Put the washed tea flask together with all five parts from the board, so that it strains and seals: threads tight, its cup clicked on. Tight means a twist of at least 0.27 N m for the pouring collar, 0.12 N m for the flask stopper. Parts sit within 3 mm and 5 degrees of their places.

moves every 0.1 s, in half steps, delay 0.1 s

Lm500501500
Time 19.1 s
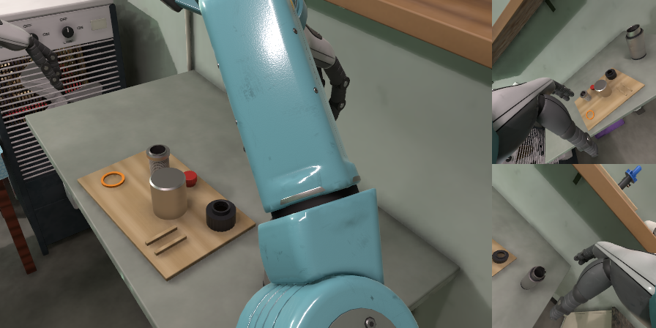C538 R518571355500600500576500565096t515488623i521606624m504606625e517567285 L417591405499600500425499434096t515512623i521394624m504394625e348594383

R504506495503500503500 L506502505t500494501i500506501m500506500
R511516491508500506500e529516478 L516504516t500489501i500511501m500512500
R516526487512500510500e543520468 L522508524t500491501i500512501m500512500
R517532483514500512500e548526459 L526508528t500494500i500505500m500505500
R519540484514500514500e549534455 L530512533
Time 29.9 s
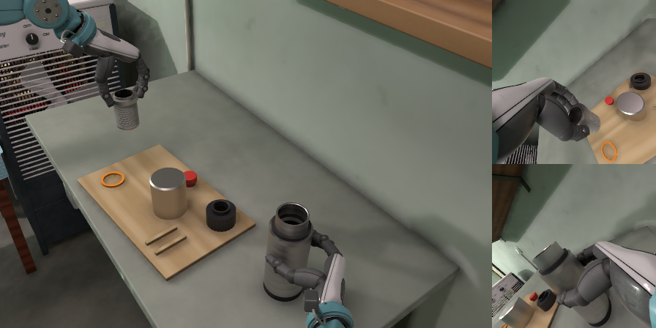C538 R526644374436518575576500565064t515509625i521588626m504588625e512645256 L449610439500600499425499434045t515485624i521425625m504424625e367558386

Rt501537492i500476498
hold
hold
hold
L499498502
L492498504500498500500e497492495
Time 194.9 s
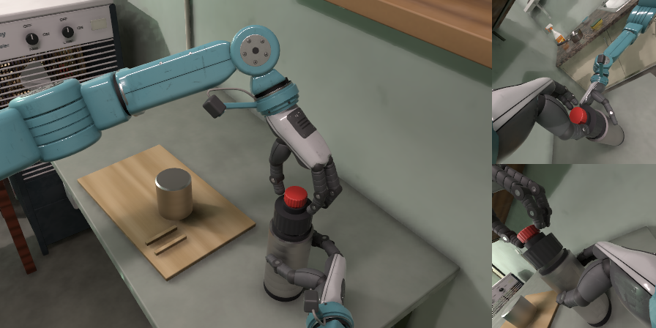C538 R526644374436518575576500565064t515508624i520588625m504588625e512645256 L526615375499600500419500559045t515483624i521423625m504423625e443584375

L500498500501450498500
L500498500500444500500
L500498500500444500500
L502500501498444499500e476488516
L502500501498442499500
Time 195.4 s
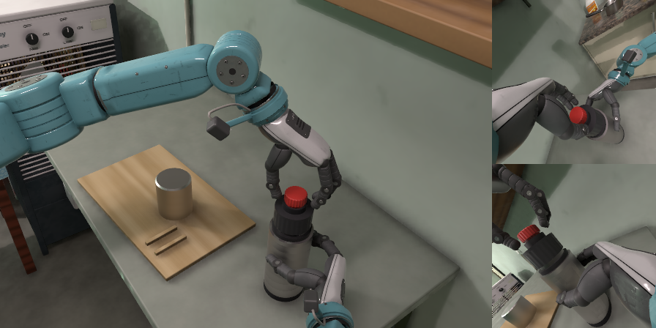C538 R526644374436518575576500565064t515508624i520588625m504588625e512645256 L526614375499600501401499517045t515483624i521423625m504423625e435586382

L499500502500442500500
L498500499500442500500
L499498502500442500500
L500498503500444500500
L502500501500444500500
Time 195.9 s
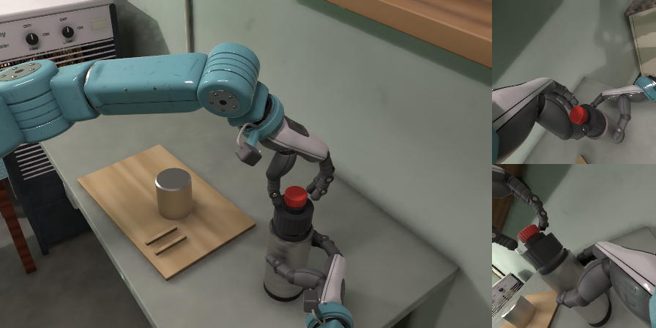C538 R526644374436518575576500565064t515508624i520588625m504588625e512645256 L526614375499600500405499469045t515483624i521423625m504423625e433582383

L500500500500442500500
L500500500500442500500
L502500501500444500500e528484474
L502500501500444500500
L500498500501444498500
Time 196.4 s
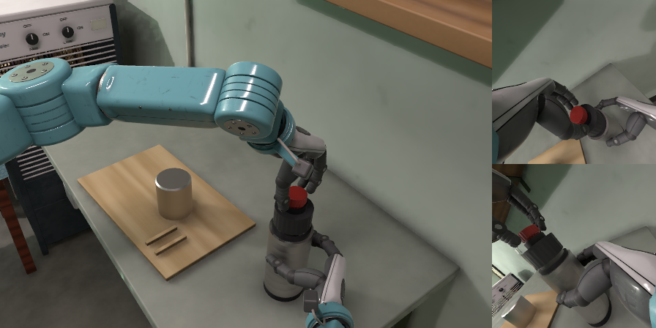C538 R526644374436518575576500565064t515508624i520588625m504588625e512645256 L526614376499600499433499426045t515483624i521423625m504423625e440579377

L500500500500442500500
L500500503500442500500
L502500501502444501500
L500500500502446501500
L500500500500460500500e526488459
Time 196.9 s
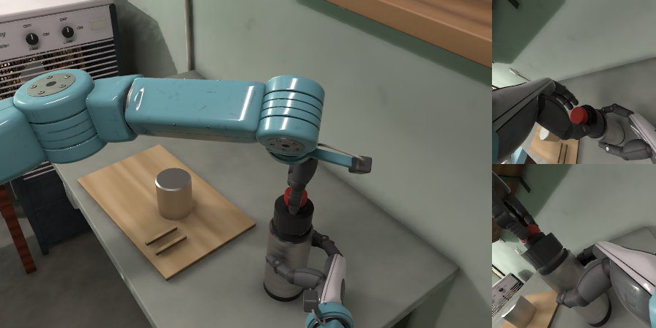C538 R526644374436518575576500565064t515508624i520588625m504588625e512645256 L527614376500600499485499401045t515483624i521423625m504423625e450577366

L500500500500476500500
L500500500500488500500
hold
L500500500
hold
Rt502538492i500476498 Lt500497500i500503500m500502500
Lt500495500i500505500m500505500
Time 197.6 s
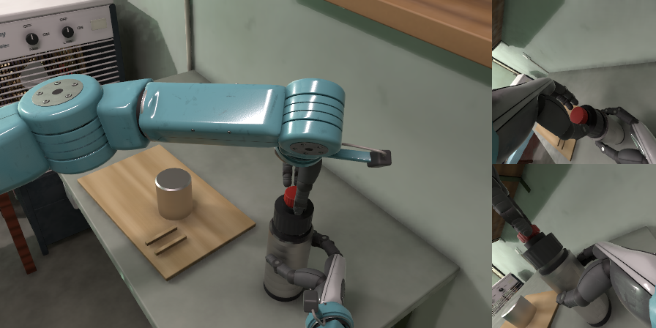C538 R526644374436518575576500565064t515508624i520588625m504588625e512645256 L526614376500600499502499400045t515483624i521423625m504423625e454576360

Lt500495500i500505500
Lt500495500i500505500m500505500
Lt500496500i500505500m500505500
Lt500501500i500505500m500505500
Li500505500m500505500
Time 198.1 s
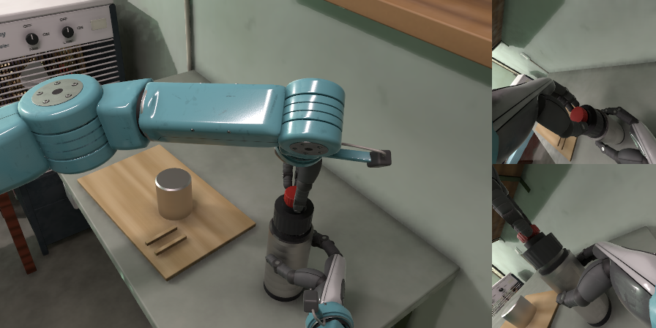C538 R526644374436518575576500565064t515509624i521588626m504588625e512645256 L526614376500600499502499400034t515478625i521429625m504429625e454576360

Li500505500m500505500
Li499500500m500505500
Lt500498500i500501500m499500500
Lt500490498i500506498m500501499
Lt501484497i500511497m500503498
Lt501484497m500505498
Lt501485497i499511497m500506498
Lt501485497
Li499512497
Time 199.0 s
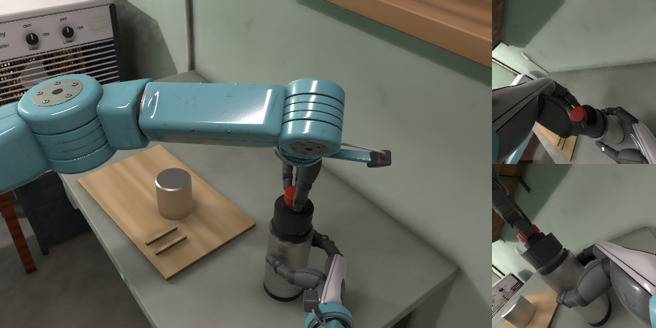C538 R526644374436518575576500565064t515508624i521588626m504588625e512645256 L526614376500600499502499400027t515477624i521435625m504435625e454576360

Lt501484496
L500500500500502500500t501483496
L500502500500510500500i499512496
L500502500500518500500t501482496i499513496
L500504500500522500500m501506498
L500504500500524500500
L500504500500524500500t502479495i500514496
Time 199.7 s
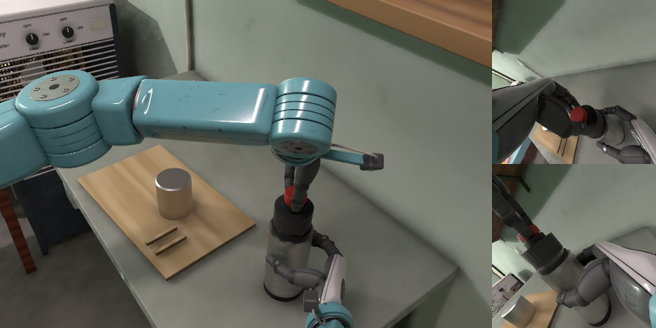C538 R526644374436518575576500565064t515508624i521588626m504588625e512645256 L527614376500600499491499400027t515477624i521435625m504435625e452576363

L500504500500524500500t502479494i500515495
L501502498500524500500
L500502500500524500500
L501502498500524500500
L500502500499524502500
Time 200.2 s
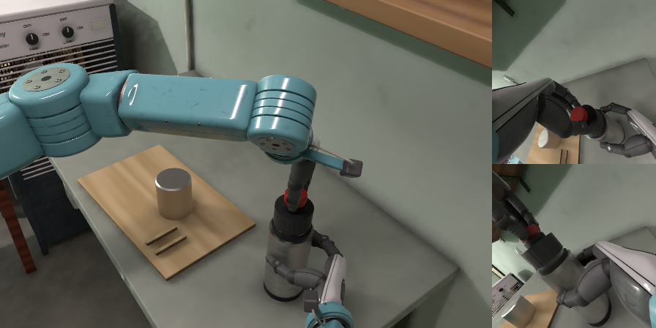C538 R526644374436518575576500565064t515508624i521588626m504588625e512645256 L527614376500600500469500405026t515476624i522435625m504435625e447577369

L501504498499524502500
L500502500500524500500
L501502498500524500500
L500502500500524500500
L501502498500522500500
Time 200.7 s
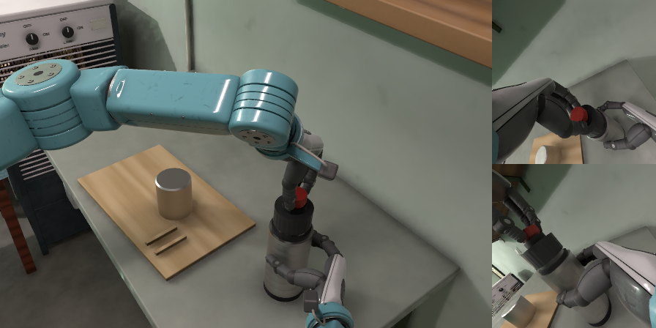C538 R526644374436518575576500565064t515508624i521588626m504588625e512645256 L527614376499600500449500414026t515476624i522435625m504435625e443578374

L501504498500522500500
L501504498499524502500
L500502500499524502500
L500502500498524499500
L501502498498524499500
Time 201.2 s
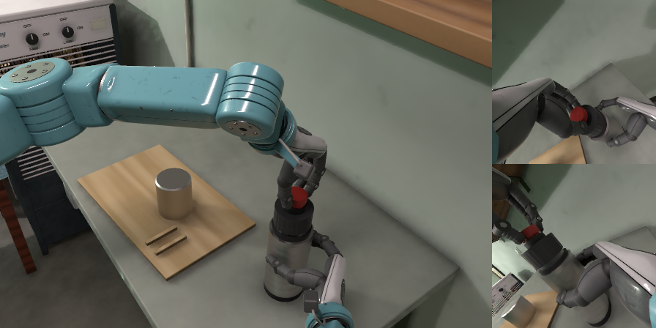C538 R526644374436518575576500565064t515508624i521588626m504588625e512645256 L527614376499600500432499427026t515476624i522435625m504435625e440579377

L501502498500524500500
L501504498500524500500
L500504500500524500500
L500502500499522502500
L500502500499522502500
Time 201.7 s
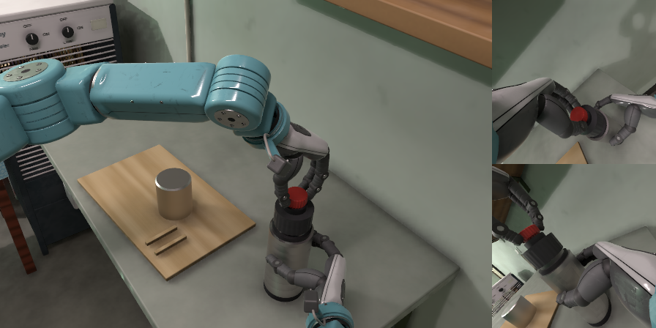C538 R526644374436518575576500565064t515508624i521588626m504588625e512645256 L527614375500600501417500444026t515477624i522435625m504435625e436581380

L501502498500524500500
L500502500500524500500
L501502498500524500500
L501504498500524500500
L500504500500524500500
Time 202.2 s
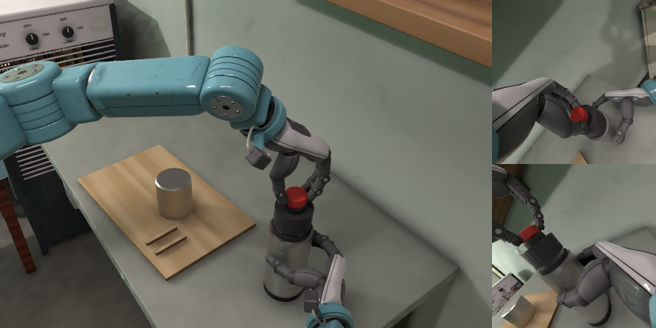C538 R526644374436518575576500565064t515508624i521588626m504588625e512645256 L527614375499600501408499461026t515477624i522435625m504435625e434582382

L500502500499522502500
L500502500499522502500
L501502498500524500500
L501502498500524500500
L500504500500524500500
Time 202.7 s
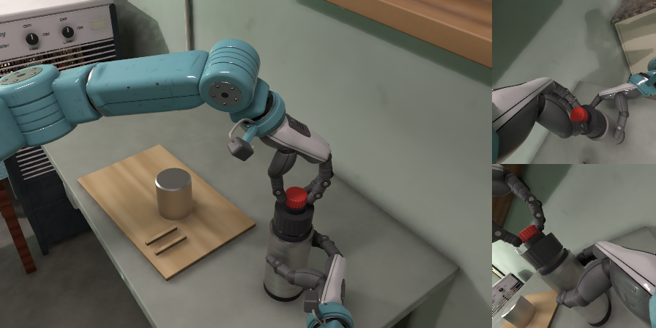C538 R527644374436518575576500565064t515508624i521588626m504588625e512645256 L526614375499600501401499484026t515477624i522435625m504435625e433584383

L501504498500524500500
L500502500499524502500
L501502498499524502500
L501502498500522500500t503479495m500507498
L498502499500522500500
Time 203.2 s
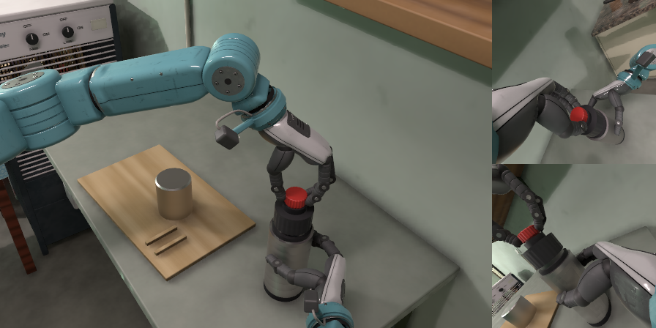C538 R527644374436518575576500565064t515508624i521588626m504588625e512645256 L526614375499600501400499506026t515477624i522435625m504435625e434585382

L498504499500524500500
L500504500500524500500
L501502498500524500500
L501502498499524502500
L500502497499524502500
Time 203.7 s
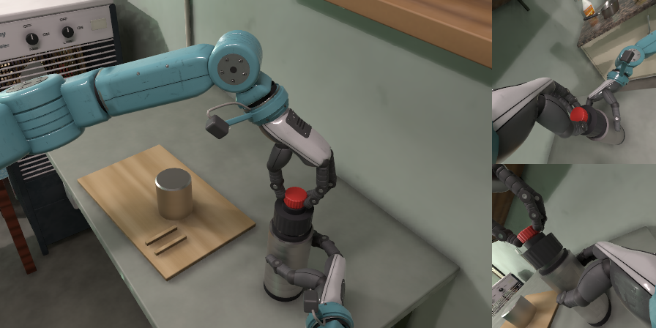C538 R526644374436518575576500565064t515508624i521588626m504588625e512645256 L526614375500600501404499527026t515477624i522436625m504436625e435586381

L498504499500522500500
L500502500500522500500
L501502498500524500500
L501502498500524500500
L500502497502524501500
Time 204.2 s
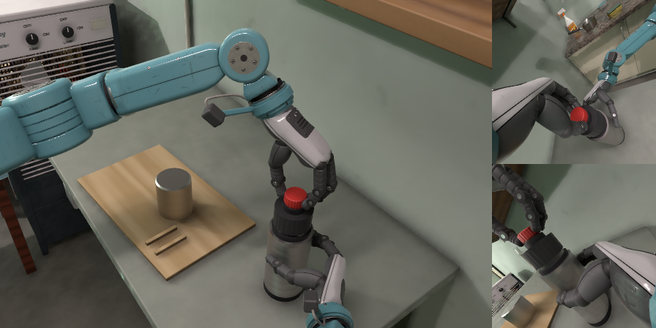C538 R526644374436518575576500565064t515508624i521588626m504588625e512645256 L526614374500600501412499547026t515477624i522436625m504436625e439586378

L498502499502524501500
L500502500500522500500
L501502498499514502500
hold
hold
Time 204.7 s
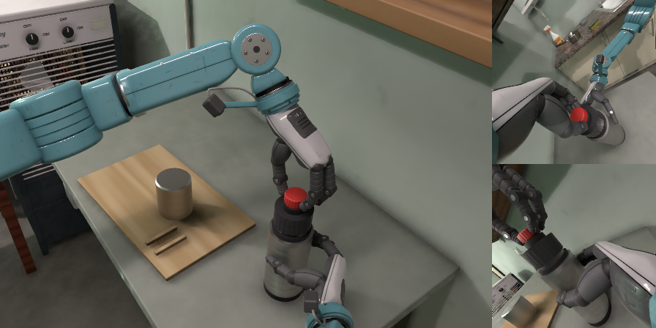C538 R526644374436518575576500565064t515508624i521588626m504588625e512645256 L526614374500600501422499563026t515477624i522436625m504436625e444584374

L500502500
L500500500500500500500
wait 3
Lt503481495i498512496m500505498
Lt501492499i499505499m500502500
Lt500501500i501500500m500499500
Lt500501500i501499500
Lt500501500i501498500m500498500
Lt500501500i500497500m500497500
Lt501503500i500495500m500494500
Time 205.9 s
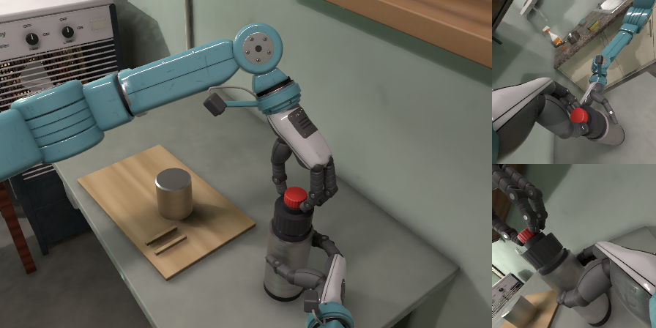C538 R526644374436518575576500565064t515508624i521588626m504588625e512645256 L526614374499600501423499563031t515480625i522434625m504434625e444584374

Lt501507500i499490500m500490500
Lt501507499m500491500
Lt500502500
Lt499498500
hold
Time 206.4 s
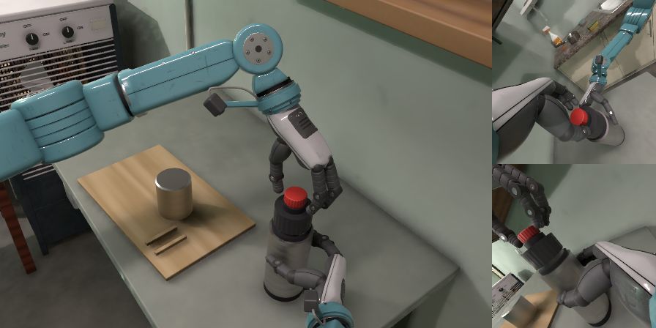C538 R526644374436518575576500565064t515508624i521588626m504588625e512645256 L526614374499600501423499563047t516486624i521424625m504424625e444584374

Lt500497500
L500502500500492500500
L500502500500480500500t500499500
L499502502500466500500
L500500503498452499500
L502500501498444499500
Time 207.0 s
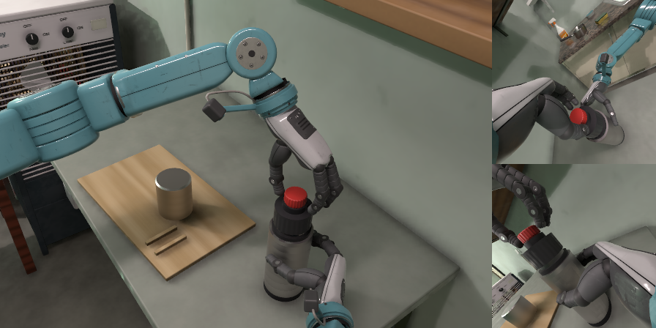C538 R526644374436518575576500565064t515508624i521588626m504588625e512645256 L526615374499600501415498552044t515483625i521424625m504423625e441586377

L500502500500442500500
L500502500500444500500
L500500500500444500500
L500498500498442499500e492484506
L502498501498442499500
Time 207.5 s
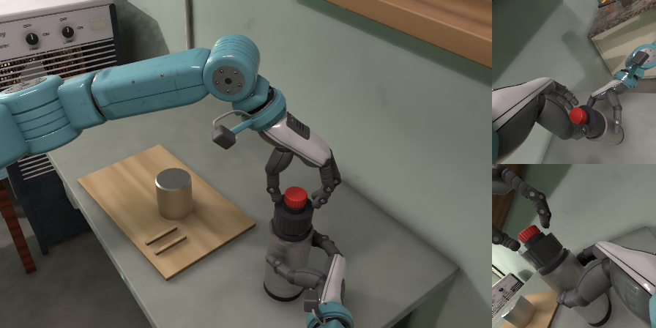C538 R526644374436518575576500565064t515508624i521588626m504588625e512645256 L526615374499600501400499508044t515483625i521424625m504423625e434587382

L502500501500442500500
L500502500500442500500
L500500500500442500500
L499500502500444500500
L500500500500444500500
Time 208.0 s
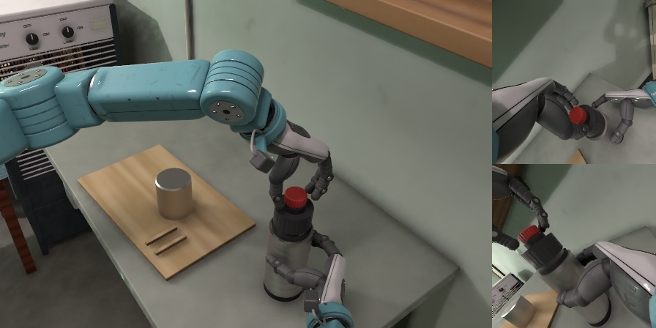C538 R526644374436518575576500565064t515508624i521588626m504588625e512644256 L526615375499600500413499451044t515483625i521424625m504423625e436583381

L500500500500442500500
L500500500500442500500e533484470
L499500502500444500500
L500500503502444501500
L500500500502442501500
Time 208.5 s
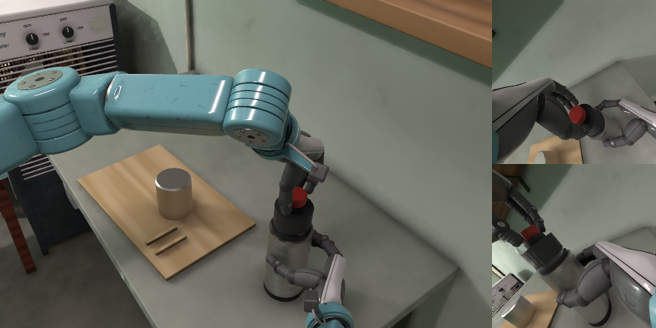C538 R526644374436518575576500565064t515509624i521588626m504588625e513645256 L526615375500600499444499417044t515483625i521424625m504423625e443580374

L498502499500442500500
L499502502500444500500
L499502502500456500500e528490458
L498500499502472501500
L500498500503486500500
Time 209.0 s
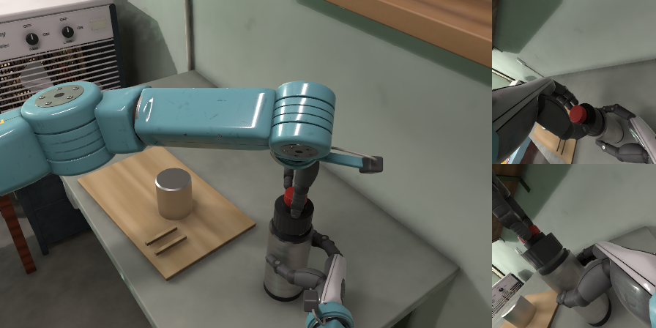C538 R526644374436518575576500565064t515508624i521588626m504588625e512645256 L526615376500600499496499400044t515483625i521424625m504423625e453579362

hold
L500500500500500500500
hold
Lt500498500i500501500m500501500
L503500503t500496500i500502500
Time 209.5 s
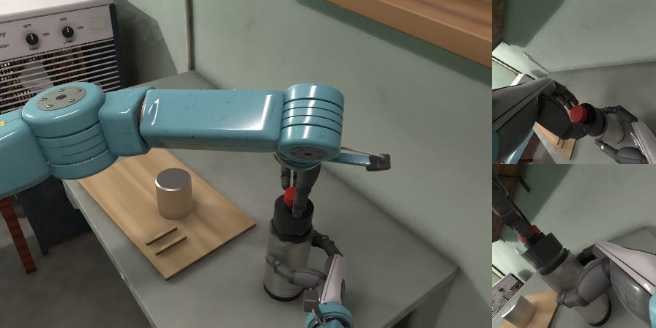C538 R526644374436518575576500565064t515509624i521588626m504588625e512644256 L526615376500600500502500400044t515483625i521424625m504423625e454578360

L505500504t500499500i500501500e501488496
Lt500495500i500505500m500505500
Lt500495500i500505500
Li500505500m500505500
Lt500495500i500505500m500505500
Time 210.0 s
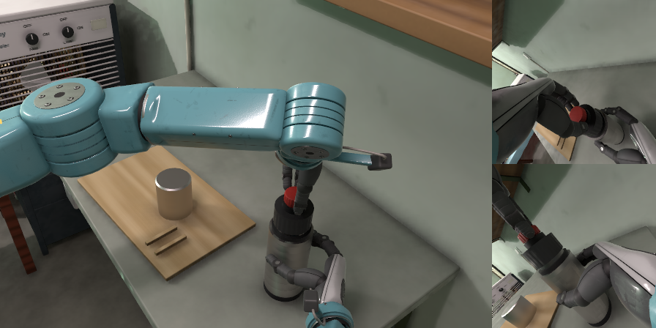C538 R526644374436518575576500565064t515508624i521588626m504588625e512645256 L527615376500600500502500400036t515478625i521428625m504427625e454577359

Lt500501500i500505500m500505500
Lt500501500i500505500m500505500
L502500501i499500500m500505500
Lt500496499i500502499m500501499
Lt501487497i499506498m500502499
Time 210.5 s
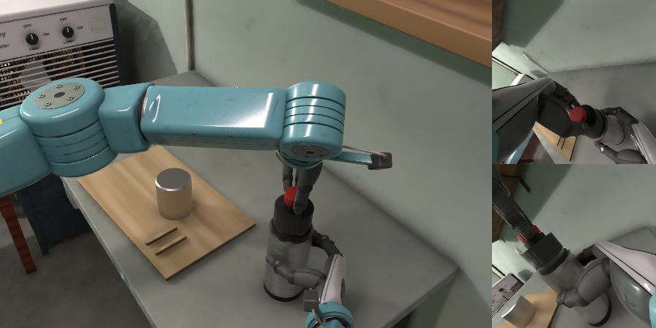C538 R526644374436518575576500565064t515508624i521588626m504588625e512645256 L527615376500600500502500400030t515479625i521432626m504434626e455577359

Lt501482496i500511497m500503498
Lm501505498
hold
hold
L500500500500504500500t501484496
L500500500500512500500i499510497
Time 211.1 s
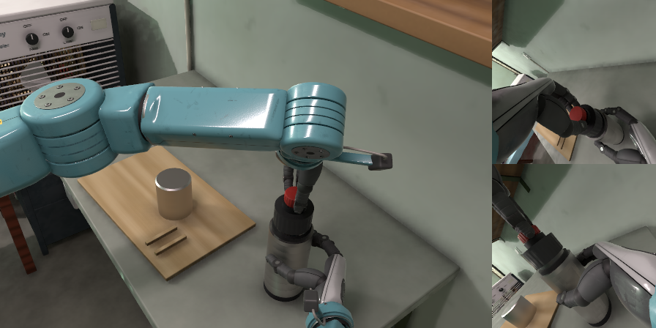C538 R526644374436518575576500565064t515509624i521588626m504588625e512645256 L527615376500600500502500400027t515476624i522434625m504433625e455577359

L500502500500518500500t501483496i499511497m500506498
L500504500500520500500
L500504500500522500500
L500504500500522500500t502480495i499512497
L502504501500522500500t502479494i499513496m500507498
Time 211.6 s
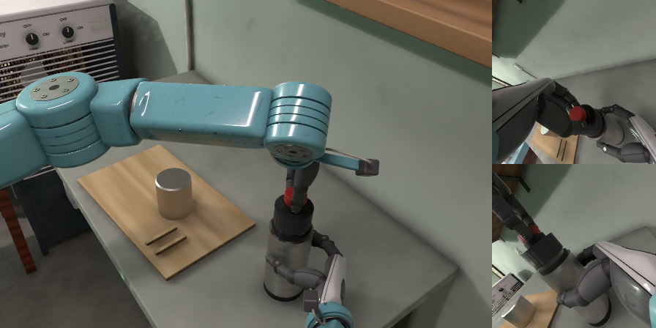C538 R526644374436518575576500565064t515509624i521588626m504588625e512645256 L527615376500600500487500401027t515476624i522434625m504434625e451577364

L502504501499520502500
L500504500499520502500
L500504500500522500500
L500504500500522500500
L500504500500522500500
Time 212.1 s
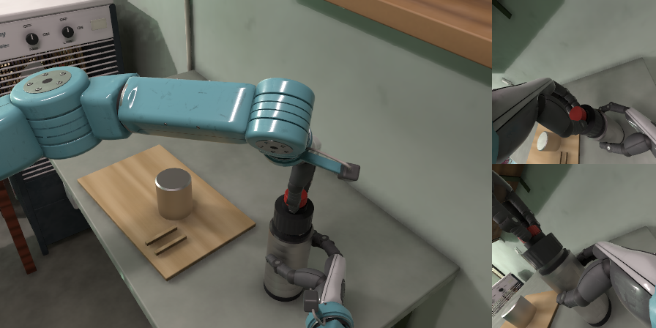C538 R526644374436518575576500565064t515509624i521588626m504588625e512645256 L527615376500600500466500406026t516475624i521434625m504434625e448578369

L502504501500522500500
L502504501499520502500
L500504500499520502500
L500504500498522499500
L502504501498522499500
